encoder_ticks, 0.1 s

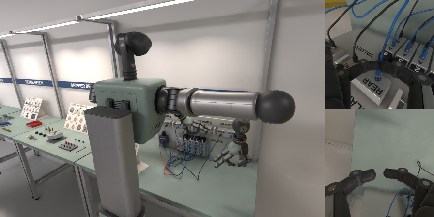R joints 67 111 -88 136 -66 -8 2, 253 -467 220, 7 3 -100, -35 94 0, 12, tips 0 -16 129, 23 102 129, 0 14 131, -23 103 129. L joints 68 13 -82 97 -55 -27 70, 504 -173 234, 24 -55 -80, 1 83 -56, 0, tips 0 7 128, 23 -88 141, 0 -5 131, -23 -77 145. Torso joints 924. Base. Camera -587 -534 793, 83 47 -31, 48 -87 -5
2813,3316,1048,3593,1297,1956,2074,12,0,-16,129,23,102,129,0,14,131,-23,103,129,2822,2195,1114,3154,1417,1743,2850,0,0,7,128,23,-88,141,0,-5,131,-23,-77,145,924,0,0,2048

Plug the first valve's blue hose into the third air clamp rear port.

2813,3316,1048,3593,1298,1956,2074,11,0,-15,129,23,102,130,0,14,130,-23,103,129,2824,2196,1116,3149,1416,1748,2846,0,0,2,126,23,-88,141,0,5,125,-23,-77,145,924,0,0,2048
